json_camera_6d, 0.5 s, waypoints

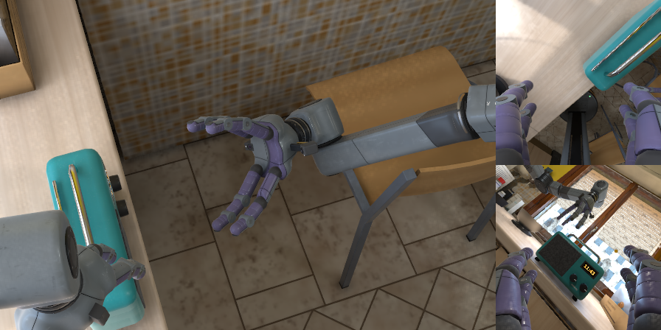R -49 19 1060, -67 38 -63, -20 -92 -34, 151, tips 22 -87 176, 22 88 176, -22 88 176, -22 -88 176. L -202 199 824, -4 44 90, 44 -80 41, 151, tips 22 88 176, 22 -88 176, -22 -88 176, -22 88 176. Camera 1961, 4 -43 -90
{"right": {"position": [-0.049, 0.019, 1.060], "rotation": [0.710, 0.097, -0.697, -0.204, -0.919, -0.336], "gripper": 0.151, "thumb": [0.022, -0.087, 0.176], "index": [0.022, 0.088, 0.176], "middle": [-0.022, 0.088, 0.176], "ring": [-0.022, -0.088, 0.176]}, "left": {"position": [-0.202, 0.199, 0.824], "rotation": [-0.895, -0.415, 0.162, 0.444, -0.799, 0.405], "gripper": 0.151, "thumb": [0.022, 0.088, 0.176], "index": [0.022, -0.088, 0.176], "middle": [-0.022, -0.088, 0.176], "ring": [-0.022, 0.088, 0.176]}}

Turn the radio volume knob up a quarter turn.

{"right": {"position": [-0.046, 0.017, 1.060], "rotation": [0.712, 0.096, -0.695, -0.204, -0.919, -0.336], "gripper": 0.151, "thumb": [0.022, -0.087, 0.176], "index": [0.022, 0.087, 0.176], "middle": [-0.022, 0.087, 0.176], "ring": [-0.022, -0.087, 0.176]}, "left": {"position": [-0.202, 0.199, 0.824], "rotation": [-0.895, -0.415, 0.162, 0.444, -0.799, 0.405], "gripper": 0.151, "thumb": [0.022, 0.088, 0.176], "index": [0.022, -0.088, 0.176], "middle": [-0.022, -0.088, 0.176], "ring": [-0.022, 0.088, 0.176]}}
